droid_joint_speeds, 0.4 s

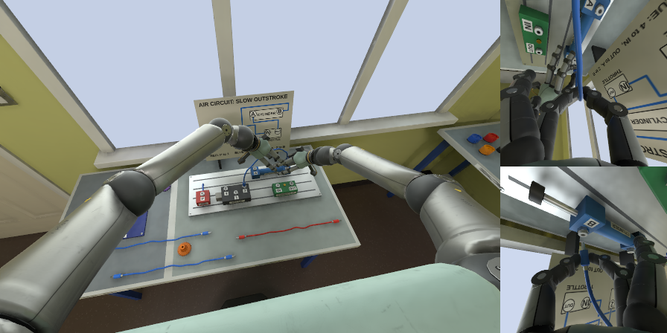R joints 45 43 -67 60 -24 3 -42, 714 -307 107, 61 37 -70, -61 79 -10, 6, tips 0 -11 144, 23 81 144, 0 13 146, -23 77 145. L joints 61 -2 -71 54 -43 -24 -45, 674 -192 227, 37 -52 -77, 91 35 21, 0, tips 0 3 145, 23 -78 145, 0 -7 148, -23 -77 145. Torso joints 926. Base. Camera 131 -16 846, 61 -11 -79, -18 -98 0

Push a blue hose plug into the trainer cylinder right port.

[0.02, -0.12, 0.03, -0.37, -0.09, 0.43, 0.03, 1.00, 0.000, 0.000, 0.000, 0.000, 0.000, 0.000, 0.000, 0.000, 0.000, 0.000, 0.000, 0.000, 0.00, -0.06, -0.02, -0.11, 0.05, 0.04, -0.04, 1.00, 0.000, 0.000, 0.000, 0.000, 0.000, 0.000, 0.000, 0.000, 0.000, 0.000, 0.000, 0.000, 0.000, 0.000, 0.000, 0.000]
